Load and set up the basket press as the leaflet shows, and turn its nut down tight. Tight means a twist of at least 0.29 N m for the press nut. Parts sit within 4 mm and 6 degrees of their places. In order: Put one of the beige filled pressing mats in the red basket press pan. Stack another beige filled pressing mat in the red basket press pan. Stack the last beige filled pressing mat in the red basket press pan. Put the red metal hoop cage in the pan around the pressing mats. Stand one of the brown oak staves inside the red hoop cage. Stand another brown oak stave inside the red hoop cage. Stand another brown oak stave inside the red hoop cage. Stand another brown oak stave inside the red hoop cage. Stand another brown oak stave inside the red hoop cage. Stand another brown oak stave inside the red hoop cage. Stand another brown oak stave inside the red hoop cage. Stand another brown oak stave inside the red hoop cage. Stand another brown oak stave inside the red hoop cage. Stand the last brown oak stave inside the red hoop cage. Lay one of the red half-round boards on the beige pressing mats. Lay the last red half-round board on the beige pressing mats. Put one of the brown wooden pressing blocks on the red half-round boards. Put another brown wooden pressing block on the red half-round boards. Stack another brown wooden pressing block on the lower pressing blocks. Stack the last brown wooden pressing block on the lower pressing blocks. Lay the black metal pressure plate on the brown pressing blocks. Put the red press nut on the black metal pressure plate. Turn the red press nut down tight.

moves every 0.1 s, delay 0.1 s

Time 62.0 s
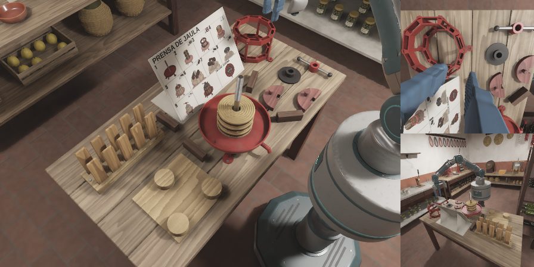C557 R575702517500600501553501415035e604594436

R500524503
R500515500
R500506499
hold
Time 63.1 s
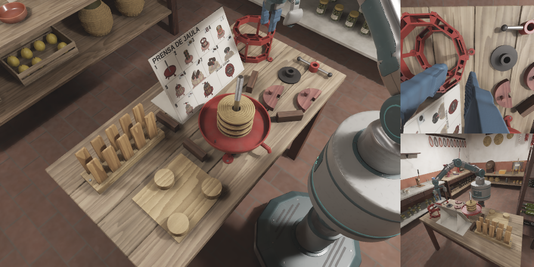C557 R575714519500600501552500415035e603602440

hold
hold
R499504498
R499511498
R499519499499500500500
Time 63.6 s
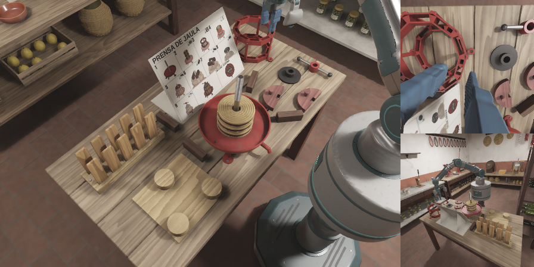C557 R575715519500600501552501415035e602602440

R499523500
R499526500
R499525499
R499520498
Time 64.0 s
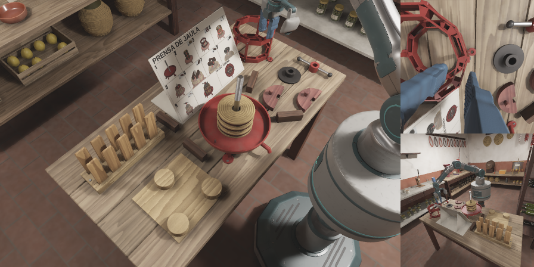C557 R574725519500600499552499415035e601609443

R499514499
R499509501
R499506502
hold
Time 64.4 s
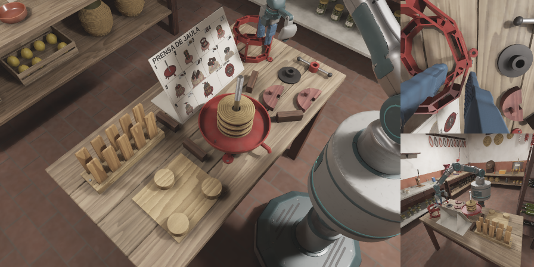C557 R574732519500600499552500415035e600614445

hold
R500498499
hold
R500499499500499500464
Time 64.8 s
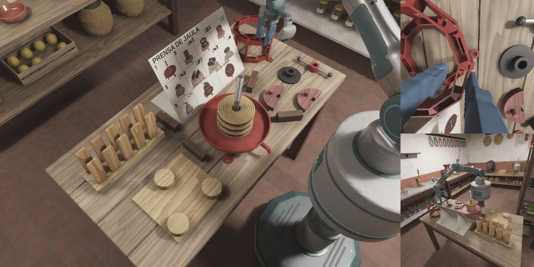C557 R573733520500600500552500415035e600615446

hold
hold
R501498498
hold
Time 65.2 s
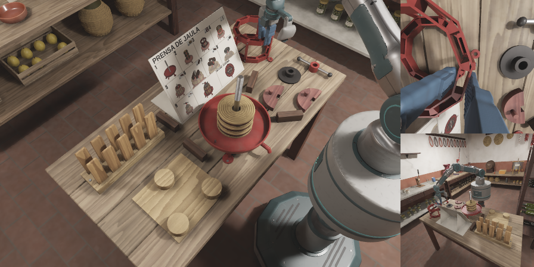C557 R573733520500600500553500415018e600615446

hold
R501495498500500500500
R501491498
R501487498
R500483498
R500478499
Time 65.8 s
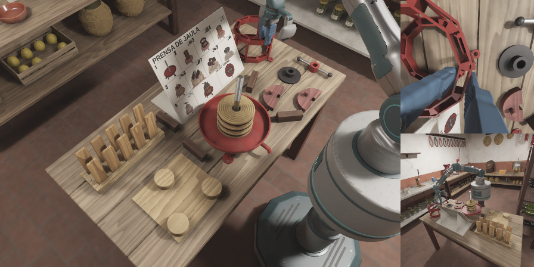C557 R573732520500600498552498415019e600614445

R500473499
R500467499
R500466499503500501500
R499472499
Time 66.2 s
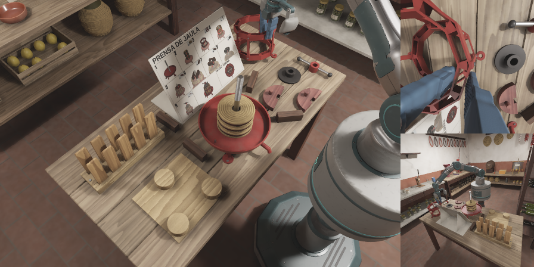C557 R574723520500600498552498415022e601609443

R499480500
R499488501
R500492500
R500494499503500502500
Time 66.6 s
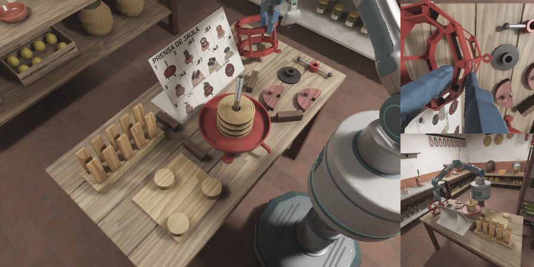C557 R573716520501600499552498415025e602605442

hold
hold
R500499500
R500504500
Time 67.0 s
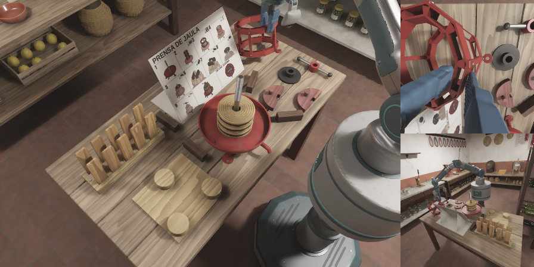C557 R573716520500600499552499415025e602604441

R500510499
R500512498
R500513499
R500511499
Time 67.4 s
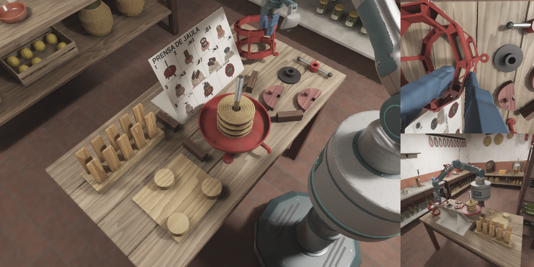C557 R573721520499600500552500415023e602607442

R500511499
R500511499
R500510499
R500508499
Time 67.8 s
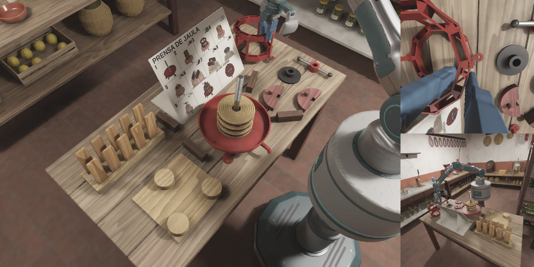C557 R573727520500600500552500415020e601610444

R500505499
R500503499
R499502499
R500501499
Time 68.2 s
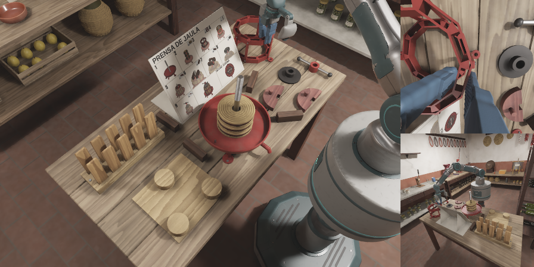C557 R573731520500600501553501415019e600613445

R500500500
hold
hold
R500502499499500500515
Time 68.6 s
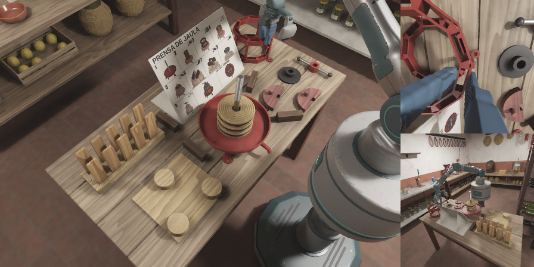C557 R573732520500600500553500415018e600614445

hold
R500502499
hold
hold
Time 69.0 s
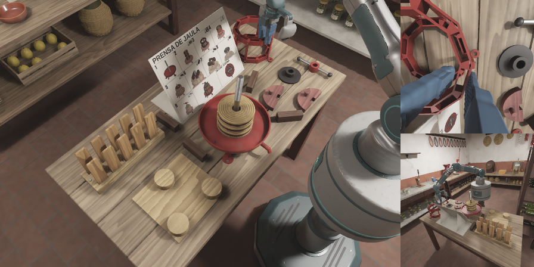C557 R573732520500600499552499415031e600615445

hold
hold
hold
R500501499502500501500
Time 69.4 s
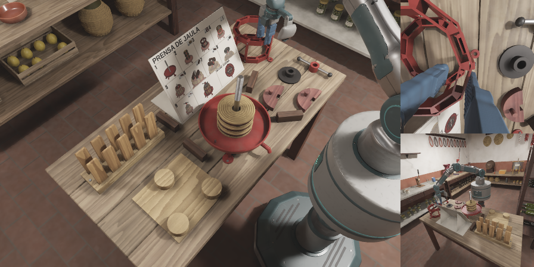C557 R573732520500600499553500415034e600615446

R501502499504500502500
R501504499505500503500
R501505498506500503500
R501505498506500503500
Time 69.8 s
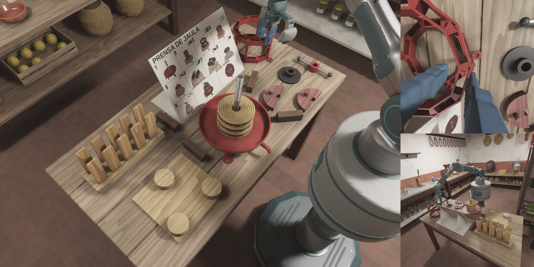C557 R573734520497600505552506415034e601612445

R501503498506500504500
R500503500507500504500
R500503500507500504500
R499503501506500504500
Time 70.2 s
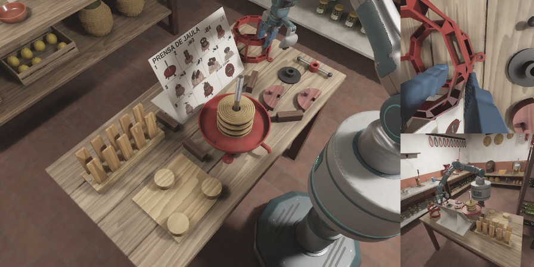C557 R573736521491599515552517416034e602609444

R499502501506500504500
R499502501506500503500
R500501500504500502500
R500500499502500501500
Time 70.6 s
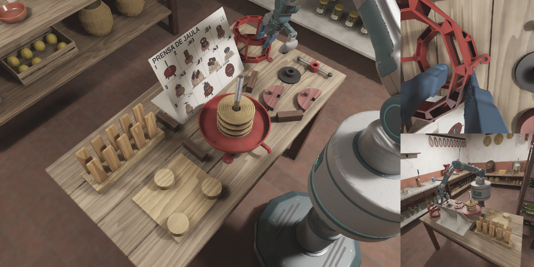C557 R573738522486596523551527418034e603607443

hold
hold
hold
R500498499500500500466
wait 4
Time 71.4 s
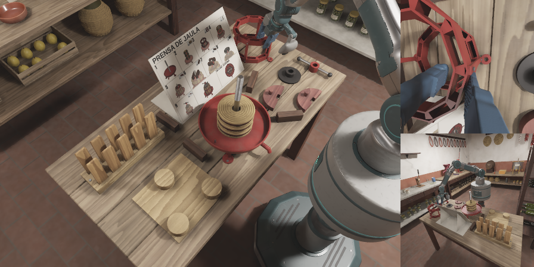C557 R573738522486596524551528418034e603607443

hold
hold
hold
hold
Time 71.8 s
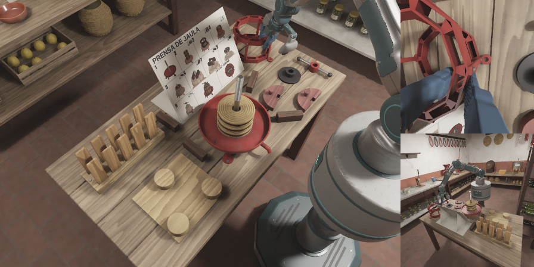C557 R573738522486596524550528418018e603607443

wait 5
R500494499
R500490499
R500486499
R501483498
R500482499502500501500
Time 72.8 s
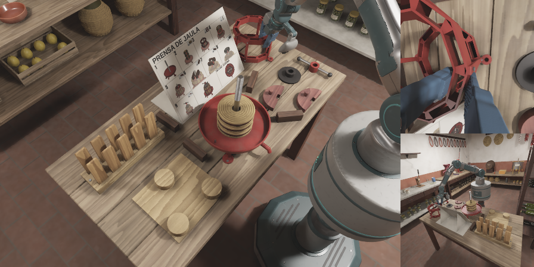C557 R573736522486596522550526418018e603606443

R500482500
R500483500
R500483499
R500483500
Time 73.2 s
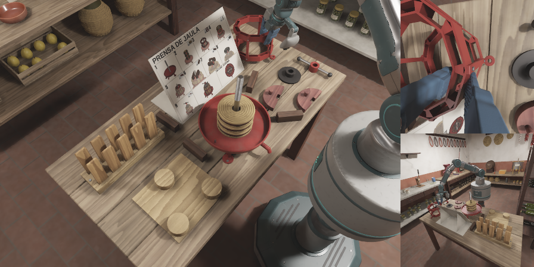C557 R573732521487597522551525418020e604603441

R500482499503500502500
R500486499504500502500
hold
hold
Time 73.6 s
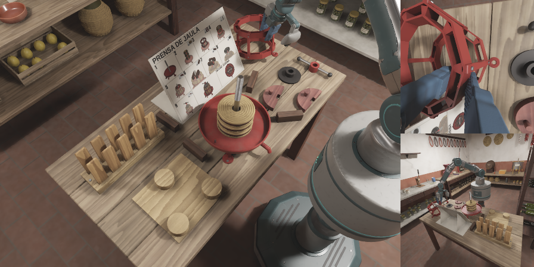C557 R573727521486596523550527418023e605599439

hold
hold
hold
R500500499
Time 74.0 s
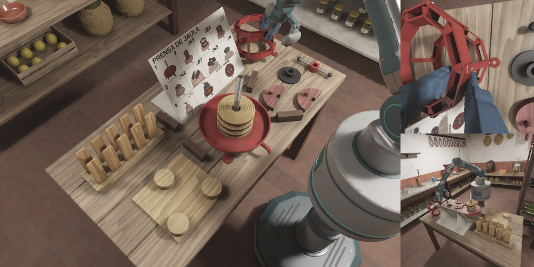C557 R573727521486596524550528418023e605599439

R500505499
R500510499
R500512499
R499513499
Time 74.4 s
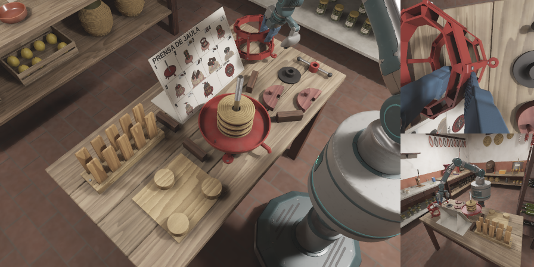C557 R573730522485596525550529418022e604601440

R499511498
R500507498
R501503498
R501502499
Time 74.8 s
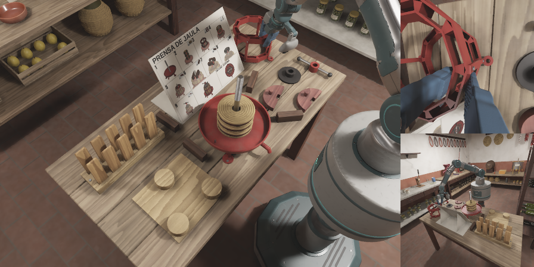C557 R573736521485596524550529418019e603605442

R500501499
hold
hold
hold
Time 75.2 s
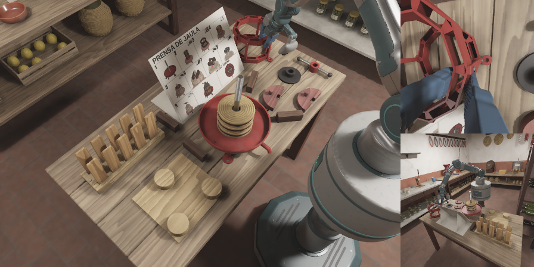C557 R573738521486596525550529419018e603606443

R500499499498500500540
R501499499498500500540
R500499499499500501540
R500498499500500501534
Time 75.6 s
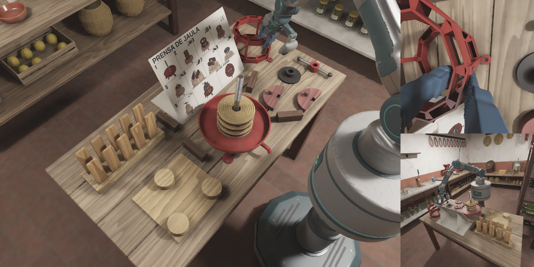C557 R573738521486596524551528418037e603607443

hold
hold
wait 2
R503498495501500500500
R505498491501499500500
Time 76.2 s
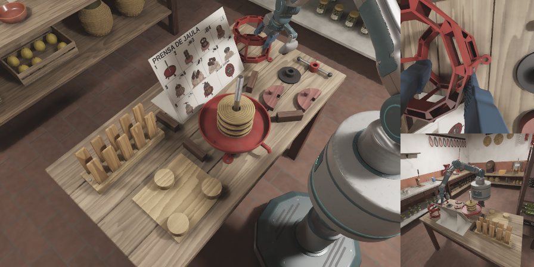C557 R573738521485596524551528418060e603607443

R507499490501497501500
R508500493501495501500
R508501497501493501500
R506501500502493501500
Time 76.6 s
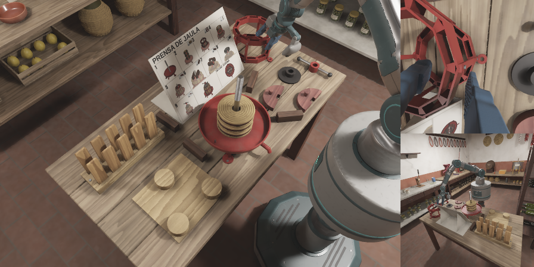C557 R575738519483595525554530421060e605604443

R506501501502493501500
R507501501501493501500
R506501502501493501500
R505501503501493501500
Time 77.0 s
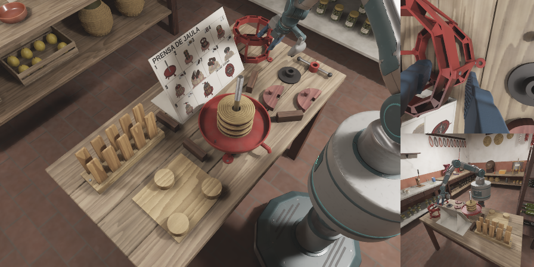C557 R578739520479595525561532428060e608605444

R504501503501492501500
R504500504501492501500
R504500504501494500500
R503500503500495500500
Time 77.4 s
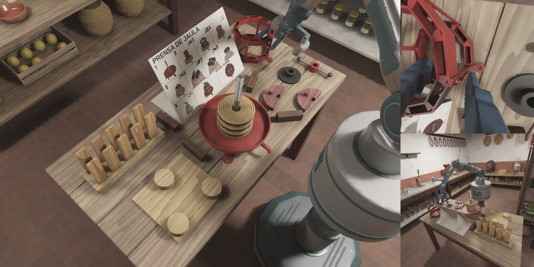C557 R580740522475594523569534436060e611607445

R501501502
R500501502500498500500
hold
hold
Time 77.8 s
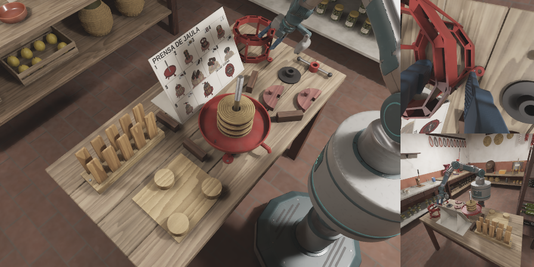C557 R580741523474594522572534439060e612609447

hold
R500498499501500501460
R500498499501500501460
R500498499500501500460
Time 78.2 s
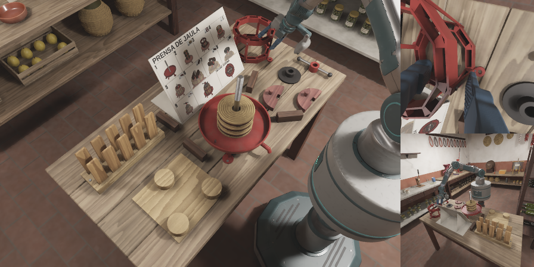C557 R580741523474594522572535440060e612609447

R500498498500500500460
R500499498500500500460
R500500498501500501490
R500500498501500501490
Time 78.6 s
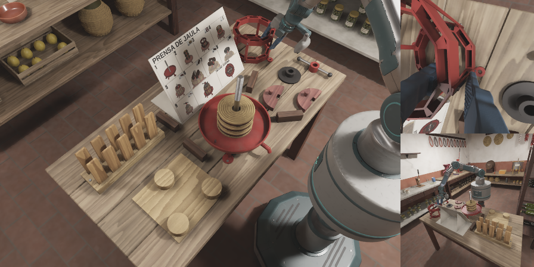C557 R580741524475595521572532439041e611609447

R500500498501500502490
hold
hold
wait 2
R500496499
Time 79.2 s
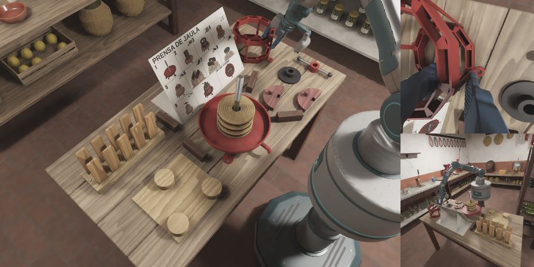C557 R580741524476595521573532439040e611609447

R500492499
R499487499
R499483500
R498480502504500504490
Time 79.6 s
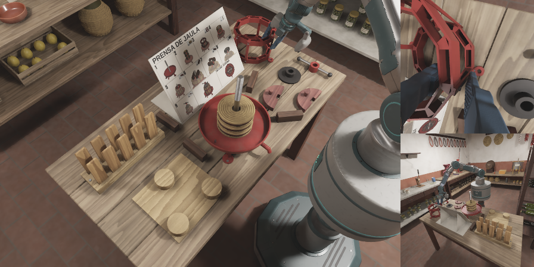C557 R581739523477596519573530438038e611608446

R499477501
R499478501
R499480501503500503490
R499485500502500503490
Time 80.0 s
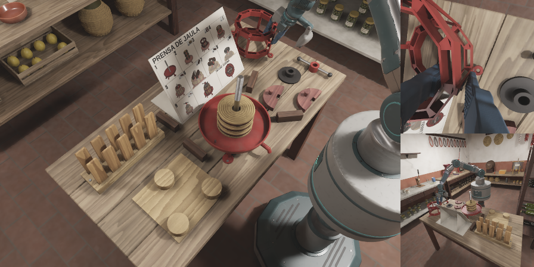C557 R581733523476595520573531439034e612604444

R498485500503500503490
R499488500503500503490
R499491499504500505490
R499494499504500505490
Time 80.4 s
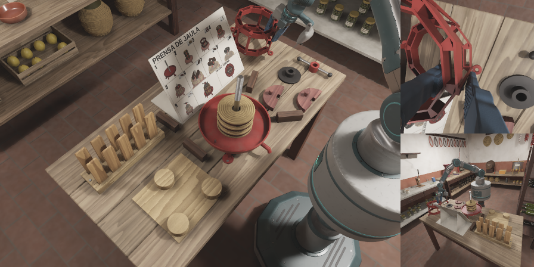C557 R581730523477595520573530439031e612602443

R500494500504500505490
R499494500504500505490
R499494500504500504490
R499494499503500504490
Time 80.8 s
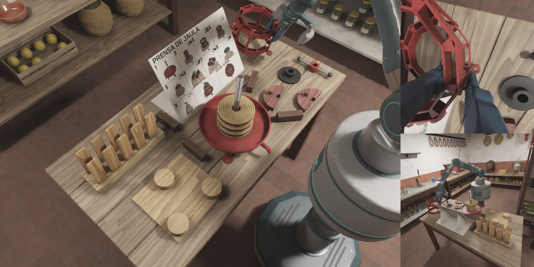C557 R581730523475594522572533439028e613601443

R498494500503500504490
R499494500503500504490
hold
R499493499
R499491500
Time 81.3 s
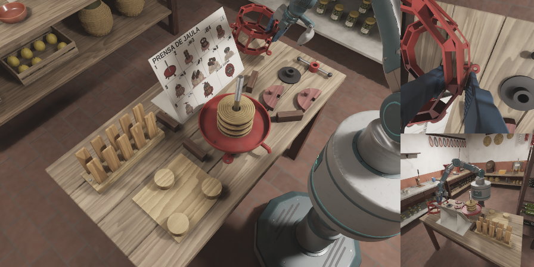C557 R581730523474594522572534439027e613601443

R499488500503500503500
R499483499503500502500
R498479499502500502500
R499475499501500502500
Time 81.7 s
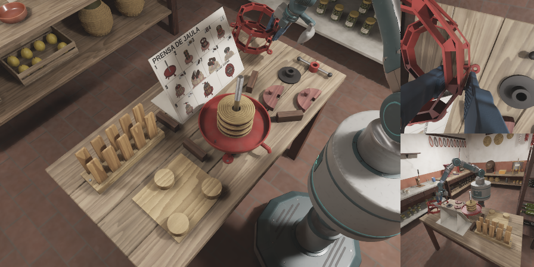C557 R581727523476595521572532439027e613599442

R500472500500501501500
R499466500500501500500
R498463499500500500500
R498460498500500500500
